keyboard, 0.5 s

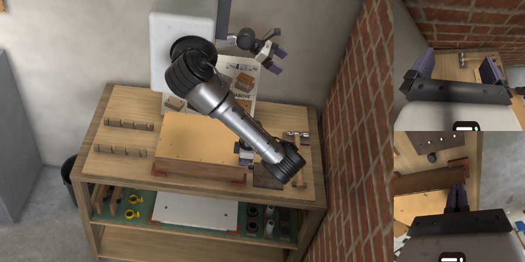R 254 1278 1054, 0 100 0, -11 0 -99, 2. L 399 1044 1390, 86 44 -24, -30 6 -95, 94. Base. Camera 1416, 4 73 69, 100 -5 0

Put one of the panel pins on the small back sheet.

R> a4 w1 x2
